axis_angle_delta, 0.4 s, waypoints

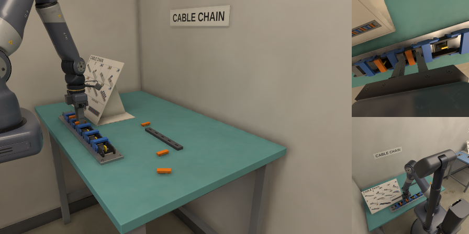R 344 162 49, 0 0 -100, 0 -100 0, 31. Base. Camera 74 -864 414, 56 76 -33, 81 -59 1

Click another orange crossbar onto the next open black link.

position: 1.1 -0.7 2.7; rotation: -0.19 0.05 0.98 0.3
